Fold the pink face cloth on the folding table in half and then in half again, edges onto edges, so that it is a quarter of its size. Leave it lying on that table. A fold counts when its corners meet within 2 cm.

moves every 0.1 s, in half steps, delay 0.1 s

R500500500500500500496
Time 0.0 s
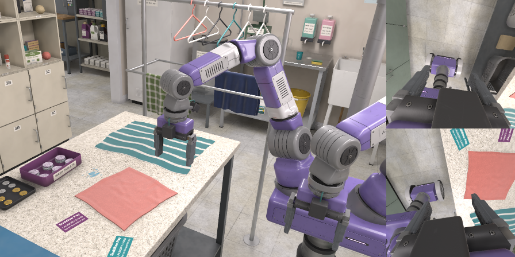C526 R493633464500600500411500546094e555558503 L573638392500600500411500545094e639562425

R493508512
R481522531500502500489
R470536548500504500500
R462544561500506500493
R458550569500506500500
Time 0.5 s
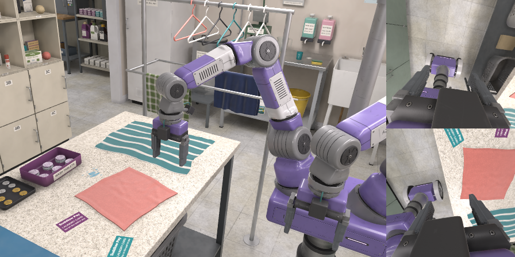C526 R487640473500600500412500548076e552559502 L573638392500600500411500545094e639562425

R455552574500506500493
R455554577500506500500
R454554578500506500493
R452554577500506503500
R452554577500506503492
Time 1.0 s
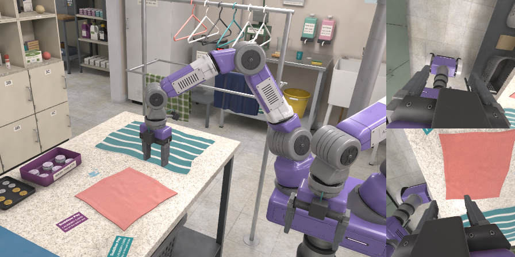C526 R474655493500600500415500553062e542565500 L573638392500600500411500545094e639562425

R452554577500506500500
R452556577500506500493
R453556575500506500500
R455554577502506501493
R455554577500506503500
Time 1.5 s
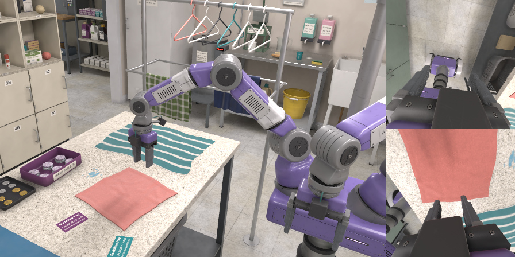C526 R460671516501600500418500558040e527578501 L573638392500600500411500545094e639562425

R453554575499506502494
R456550572500506500500
R459546565502506501496
R464542556
R470536548499504502500
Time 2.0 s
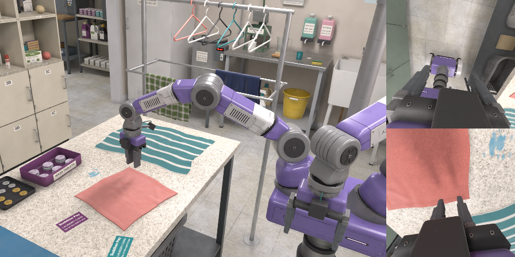C526 R450683532500600500421500561030e516597509 L573638392500600500411500545094e639562425

R481524534
R490510515
R498500503502500501500
hold
hold
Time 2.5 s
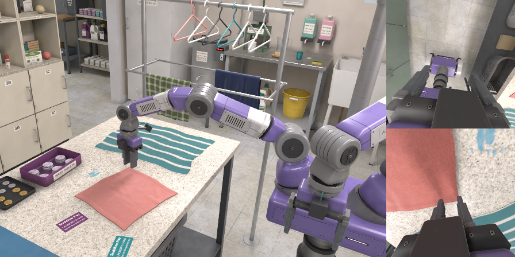C526 R447686537500600500422500562030e514603512 L573638392500600500411500545094e639562425

R500504500
R498508499
R498512499
R499512502
R500512500
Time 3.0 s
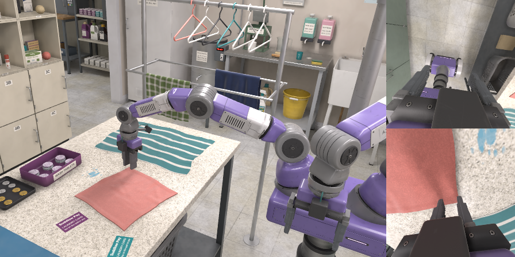C526 R447688537500600500422500562030e513605512 L573638392500600500411500545094e639562425

R498512499
R498512499
R499510502
R499510502
R500512500
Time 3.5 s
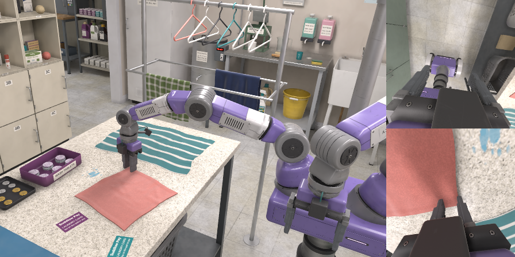C526 R447691537500600500422500562030e513607512 L573638392500600500411500545094e639562425

R500512500
R500512500
R500500500
hold
hold
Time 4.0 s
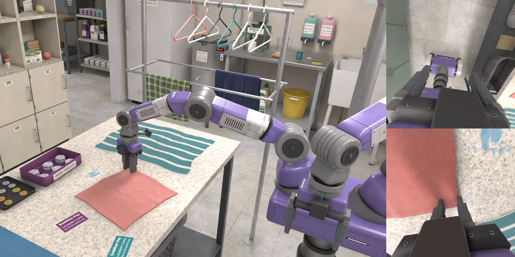C526 R446692537500600500422500562030e512607512 L573638392500600500411500545094e639562425

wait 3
R500504500
R500506500500500500490
R500506500500500500490
R500506500500500500490
hold
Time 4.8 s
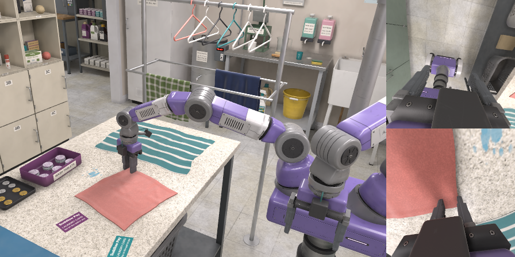C526 R446692537500600500422500562030e512607512 L574638392500600500411500545094e639562425

R500506500501500498490
R500506500501500498490
R500506500500500500493
R500506500500500500495
hold
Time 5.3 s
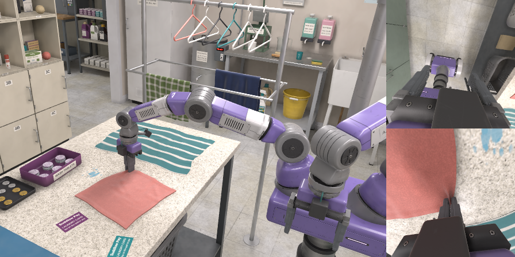C526 R446692537500600500422500562006e512607512 L574638392500600500411500545094e639562425

hold
hold
R500506500498500499490
hold
R500506500500500500500
hold
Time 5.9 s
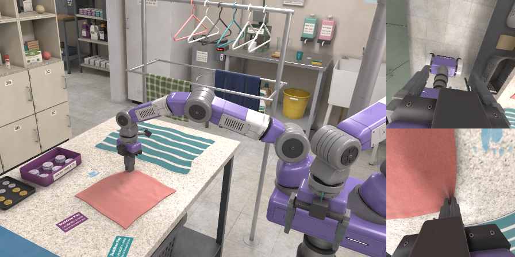C526 R446692537500600500422500562005e512608512 L574638392500600500411500545094e639562425

hold
R503486492502500501500
R507464485
R514446476503500505500
R523440467507500508500
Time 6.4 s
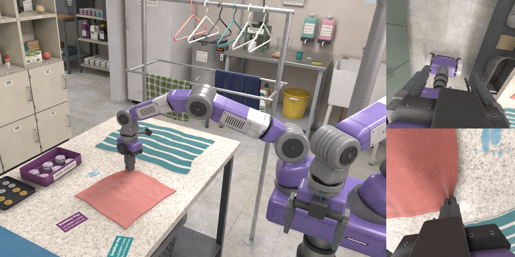C526 R447687535499600501422499562004e515599509 L573638392500600500411500545094e639562425

R535440459510500510500
R544448453511500511500
R554458451510500513500
R560470450512500514500
R566482452514500514500
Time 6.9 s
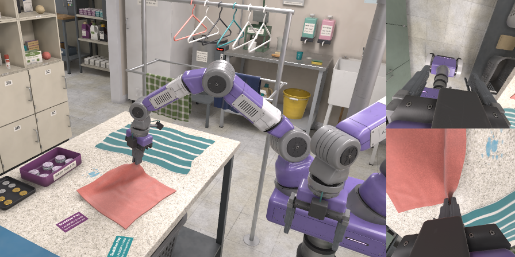C526 R459674523487599510423484562004e530575501 L573638392500600500411500545094e639562425

R570494453514500514500
R571506459513500516500
R568518465512500514500
R560526469510502510500
R550530476508502509500
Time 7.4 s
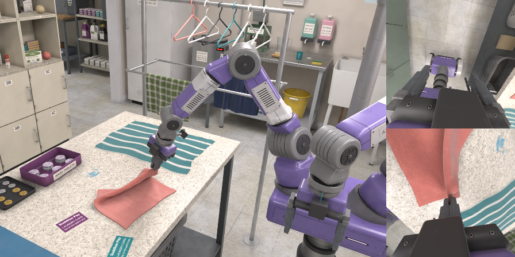C526 R477674512473594521426466559004e544563496 L573638392500600500411500545094e639562425

R530520485
R509506495503500502500
hold
hold
R500500500500500500500
